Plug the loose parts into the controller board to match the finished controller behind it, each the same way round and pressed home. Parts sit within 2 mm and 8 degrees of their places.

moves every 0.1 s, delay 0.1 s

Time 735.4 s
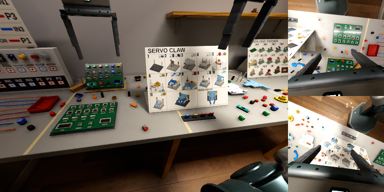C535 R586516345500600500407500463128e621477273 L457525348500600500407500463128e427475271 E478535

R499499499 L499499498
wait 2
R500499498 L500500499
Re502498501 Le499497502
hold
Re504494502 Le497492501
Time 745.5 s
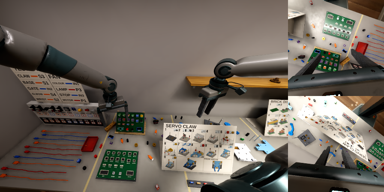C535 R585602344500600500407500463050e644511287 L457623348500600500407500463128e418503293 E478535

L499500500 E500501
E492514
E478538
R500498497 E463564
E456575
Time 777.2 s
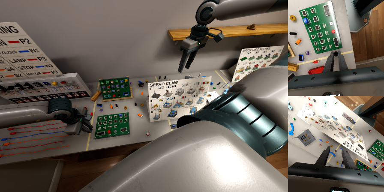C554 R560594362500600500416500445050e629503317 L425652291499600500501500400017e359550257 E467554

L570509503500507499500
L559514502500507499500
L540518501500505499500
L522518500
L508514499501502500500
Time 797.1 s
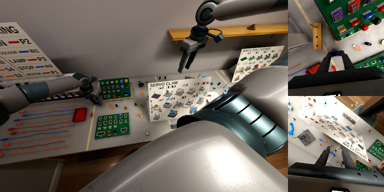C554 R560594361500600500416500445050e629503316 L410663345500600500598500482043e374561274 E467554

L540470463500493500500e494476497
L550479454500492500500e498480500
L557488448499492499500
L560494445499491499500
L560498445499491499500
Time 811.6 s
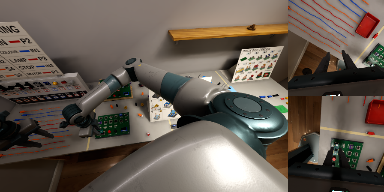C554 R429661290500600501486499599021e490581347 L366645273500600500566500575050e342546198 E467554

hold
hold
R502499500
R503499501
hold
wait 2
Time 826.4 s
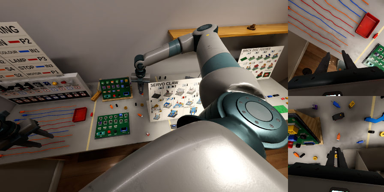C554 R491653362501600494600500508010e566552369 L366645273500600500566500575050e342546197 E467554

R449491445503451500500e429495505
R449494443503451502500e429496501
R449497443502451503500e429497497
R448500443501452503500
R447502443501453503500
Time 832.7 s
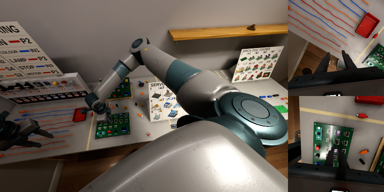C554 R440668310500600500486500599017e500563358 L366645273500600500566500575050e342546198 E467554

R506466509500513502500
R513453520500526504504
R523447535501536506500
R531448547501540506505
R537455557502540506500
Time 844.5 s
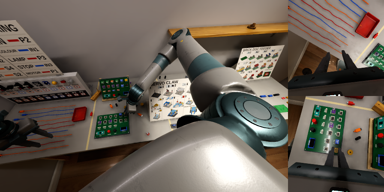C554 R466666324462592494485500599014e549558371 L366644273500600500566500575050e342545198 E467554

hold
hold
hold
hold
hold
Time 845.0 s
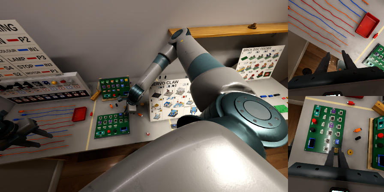C554 R467666323462593494485500599014e549558370 L366644273500600500566500575050e342545197 E467554

R501500499500500499510
R501500500500500499507
hold
R501500500
hold
hold
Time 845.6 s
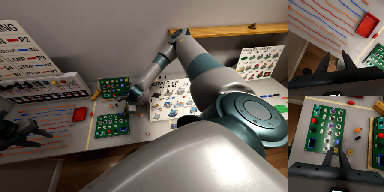C554 R466666323463593494485500599021e548558370 L366644273500600500566500575050e342545197 E467554

hold
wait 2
R504493500
R507485501500503500500
R510474506500515498500
R511467512500530495500
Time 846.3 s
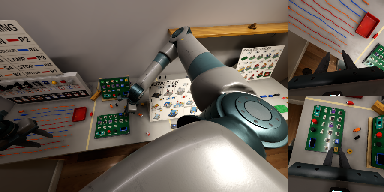C554 R468662324464593496490500600021e551556370 L366644273500600500566500575050e342545197 E467554

R509461525498543491500
R506459536497551487500
R499459546494554486500
R494460550492556486503
R489462551491556489500
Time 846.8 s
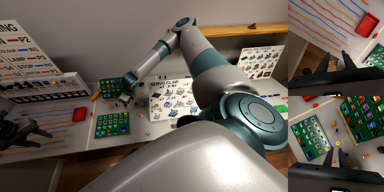C554 R470646340483598510559502581022e549545370 L366644273500600500566500575050e342545197 E467554

R486463550491557491500
R485465547492557494500
R484467545493557496500
R485469543495557498500e487488498
R486471542496557499500e489489498
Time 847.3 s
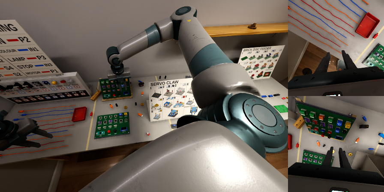C554 R463631360499600504600500508024e544537369 L366644273500600500566500575050e342545197 E467554

R489472541496558500500e492489498
R492473540497558501500e494490498
R495474538497558502500e497489498
R499476537498557502503
R502478537499557502500
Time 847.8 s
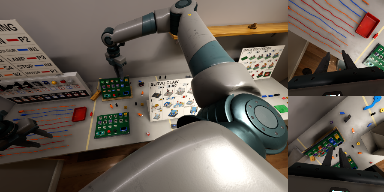C554 R459620377499600498570499429027e542532369 L366643273500600500566500575050e342545197 E467554

R505482537500558502500
R508488536501558502500e505493499
R510495535501558502500e504494499
R512504533502558501500
R512515531501558500500
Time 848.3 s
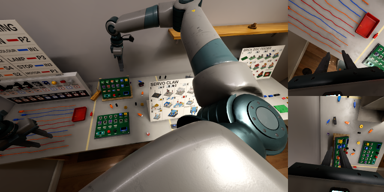C554 R462616393496600501491500400027e545529368 L366644273500600500566500575050e342545197 E467554

R512527528501556499500
R511537526500552499500e485519503
R509541521499545498500e484522502
R507542516499539499500e483523502
R505541512499534499500e484525501
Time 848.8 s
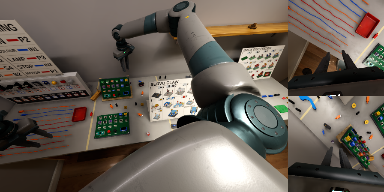C554 R466631404499600502425501433027e541537369 L366644273500600500566500575050e342545197 E467554

R505541510499531499500e483527501
R504540508499529500500e483527501
R503539507499529500500
R503537506499527500500
R502532505500526500500
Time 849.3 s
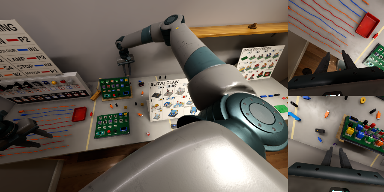C554 R467648408501600499404501473027e535547369 L366643273500600500566500575050e342545197 E467554

R502528503500524501500
R501524502501522501500
R501519501501520501500
R501513501501516500500
R501507500501511500500
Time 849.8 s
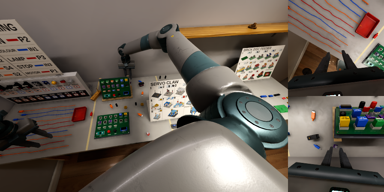C554 R467658409500600499400500505027e533554369 L366643273500600500566500575050e342545197 E467554

hold
hold
hold
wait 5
R501504499
R501510499e492507498
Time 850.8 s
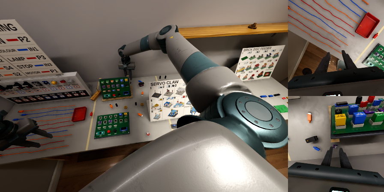C554 R467659409500600500400500510027e533554369 L366643273500600500566500575050e342545197 E467554

R501513499
R501512500
R501510499
R501510499
R501510499
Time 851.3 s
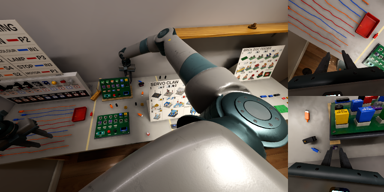C554 R467665409500600500400500510027e531558368 L366644273500600500566500575050e342545197 E467554

R501510499
R501510499
R501509499
hold
hold
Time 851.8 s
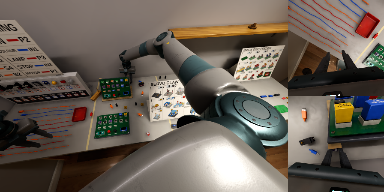C554 R467670409500600500400500510027e530561368 L366644273500600500566500575050e342545197 E467554

hold
R501499500500500500473
hold
hold
hold
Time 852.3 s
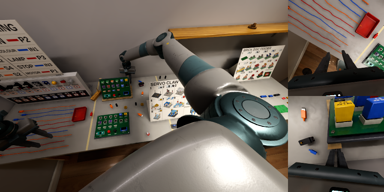C554 R467670409500600500400500510010e530561368 L366644273500600500566500575050e342545197 E467554

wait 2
R501492499
R501485499
R501476499
R502472499
R501470499501499500500e504480501
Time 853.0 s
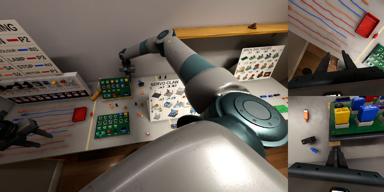C554 R467663409500600500400500510010e532557368 L366644273500600500566500575050e342545197 E467554

R500469498501497500500e503480501
R499468497502496500500e502478501 Le500501503
R498466496502495500500e502479501
R496463495503495500500e501475500
R495460492504494500500
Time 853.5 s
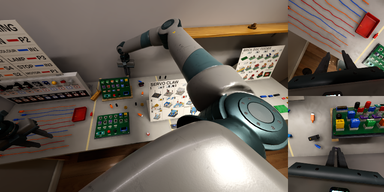C554 R466650408500600503400500504010e535546369 L366644273500600500566500575050e342545197 E467554

R494456488504492500500
R493453484504491500500
R491454478504490500500
R491460470503490500500
R490469457501490500500e500475496
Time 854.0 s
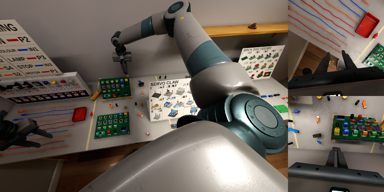C554 R462631401499599510400500491010e538532368 L366644273500600500566500575050e342545197 E467554

R490479444498490500500e499479496
R490492434496492500500e494487497
R492504429494494499500e490496498
R492515426494497499500e484501498
R493521425493499499500e479505498
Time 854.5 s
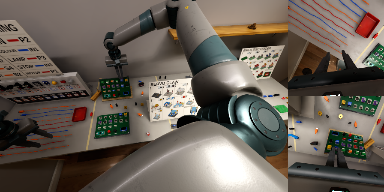C554 R458628374498600506402500480010e537526367 L366644273500600500566500575050e342545197 E467554

R492525424494501498500e474509498
R492528424495502498500e468512497
R491529424497503498500e462514495
R491530425498503499500e459515493
R491530426499503500500e455517490
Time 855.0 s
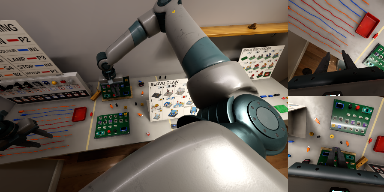C554 R453640342501600500402501483010e522530365 L366644273500600500566500575050e342545197 E467554

R491530427499503501500e452519487
R492532432500503501500
R493533440
R495530457
R497525475
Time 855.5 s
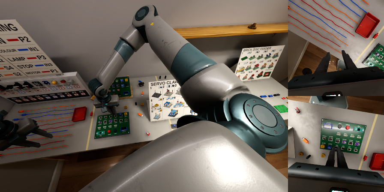C554 R450654314501600500401501486010e503539359 L366644273500600500566500575050e342545197 E467554

R500515489500499501500
hold
hold
hold
hold
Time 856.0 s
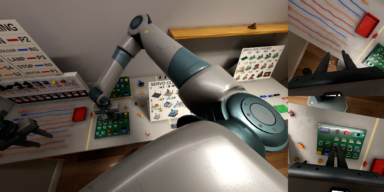C554 R449658312500600500401500485010e501542358 L366644273500600500566500575050e342545197 E467554

hold
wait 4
R502505498
R502510497
R502515497
R502515498
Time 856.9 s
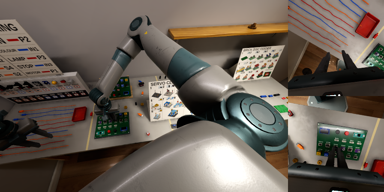C554 R449661311500600500401500485010e500545358 L366644273500600500566500575050e342545197 E467554

R502513499
R501510499e497506499
R501508499
R501508499
R501511499
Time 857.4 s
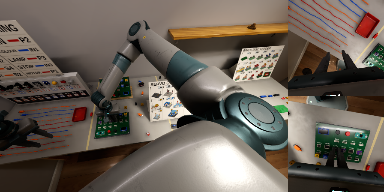C554 R449665311500600501401500485010e499548358 L366644273500600500566500575050e342545198 E467554

R502513499
R502514498
R502516497
R502517497
hold
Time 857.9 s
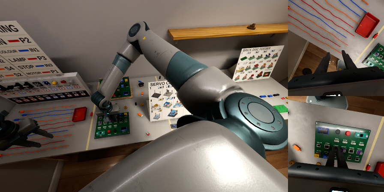C554 R449666312500600501401500485010e498549358 L366644273500600500566500575050e342545198 E467554

hold
R502511498
R502506498
R502505499
hold
R501504499
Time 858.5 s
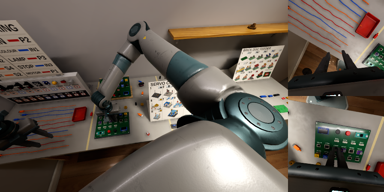C554 R449665312500600500401500485010e500548358 L366644273500600500566500575050e342545198 E467554

R500504498
R501504497
R502504496
R503505496
R504505497
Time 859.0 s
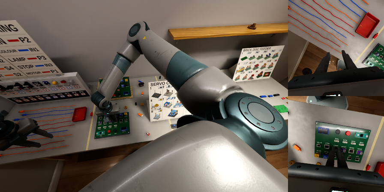C554 R449665311500600501401500485010e499548358 L366644273500600500566500575050e342545197 E467554

R504505498
R504505499
R503505499
R502506498
R502508498
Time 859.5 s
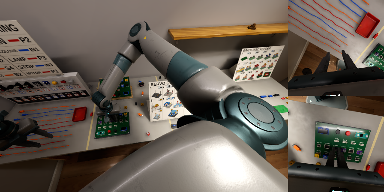C554 R449665312500600500401500485010e500549358 L366644273500600500566500575050e342545198 E467554

R502511498
R502515498
R502518498e496513498
Re496512498
hold
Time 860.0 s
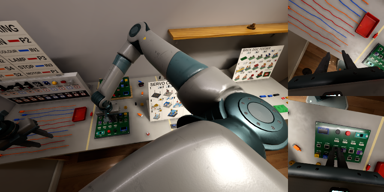C554 R448665312500600501401500485010e499548359 L366644273500600500566500575050e341545198 E467554

hold
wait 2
R503511498
R503504498
R503503498
hold
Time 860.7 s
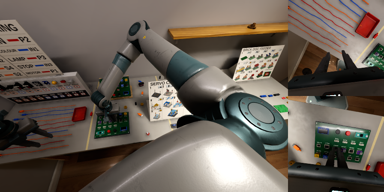C554 R449665312500600500401500485010e499547358 L366644273500600500566500575050e342545198 E467554

hold
R502503498
hold
R502502498
R503499498
R503495499
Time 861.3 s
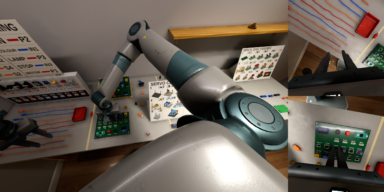C554 R449665311500600501401500485010e500547358 L366643273500600500566500575050e342545197 E467554

hold
hold
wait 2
R501499500
hold
hold
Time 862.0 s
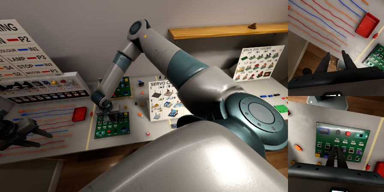C554 R450663311500600500401500485010e500547358 L366643273500600500566500575050e342545197 E467554

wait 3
R501501500
R501503500
R501506499
R502508499
R502508499
R503509499
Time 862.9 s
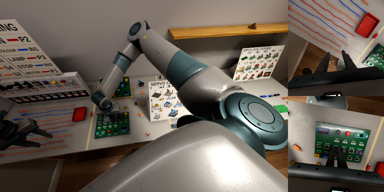C554 R449665311500600501401500485010e500548358 L366643273500600500566500575050e342545197 E467554

R503512500
R503516500
R503517500
hold
hold
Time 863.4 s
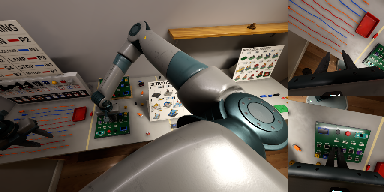C554 R449665312500600501401500485010e499549359 L366644274500600500566500575050e342545199 E467554

R503510500e498505500
R503504500e498500499
R503503500
hold
hold
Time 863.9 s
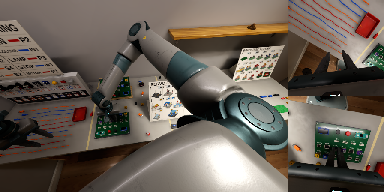C554 R450666311500600500401500485010e500548358 L366644273500600500566500575050e342545198 E467554

hold
hold
R503500499
R503498499
hold
hold
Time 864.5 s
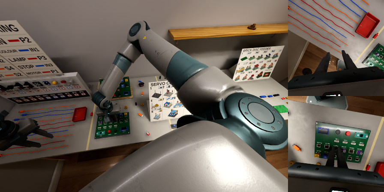C554 R450666311500600500401500485010e500548358 L366644273500600500566500575050e343545198 E467554

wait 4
R501500500
R501501500
R501503500
hold
hold
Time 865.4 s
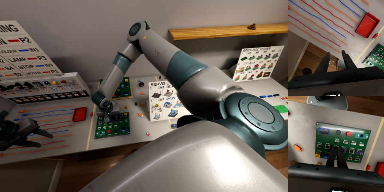C554 R450665311501600500401501485010e500548358 L366644273500600500566500575050e342545198 E467554

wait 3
R501502501
R502502500
R502502499
R501502499
R500503499
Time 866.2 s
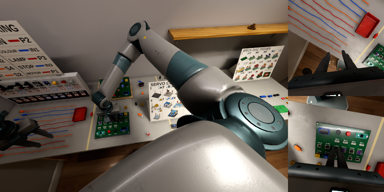C554 R450665311500600501401500485010e500548358 L366644273500600500566500575050e342545198 E467554

hold
R500502500
hold
hold
R500502501
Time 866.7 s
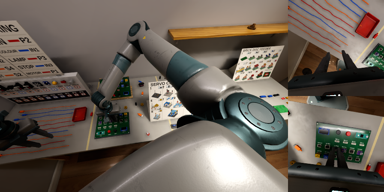C554 R450665311501600500401501485010e499548358 L366644273500600500566500575050e342545198 E467554

R500502502
R501502502
R502502502
R502502501
R503502501
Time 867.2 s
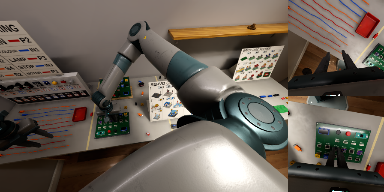C554 R450665312500600500401500485010e500548359 L366644273500600500566500575050e342545198 E467554

R503503501
hold
R504502500
R504502499
R503503498
hold
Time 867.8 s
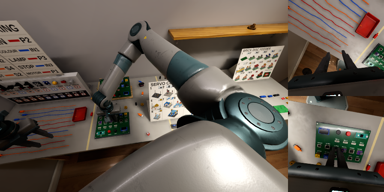C554 R450665311500600500401500485010e501548359 L366644273500600500566500575050e342545198 E467554

hold
R502502497
hold
R501502497
R500503497
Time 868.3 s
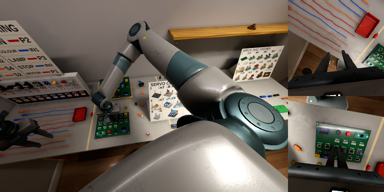C554 R450665311500600501401500485010e500548358 L366644273500600500566500575050e342545198 E467554

hold
R499502498
hold
R498502499
R498502500
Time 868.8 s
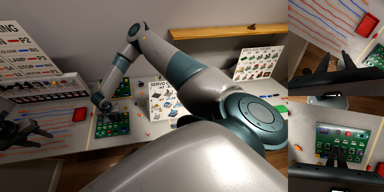C554 R450665311501600501401501485010e499548358 L366644273500600500566500575050e342545198 E467554

R499502501
R501502500
hold
hold
R501503499
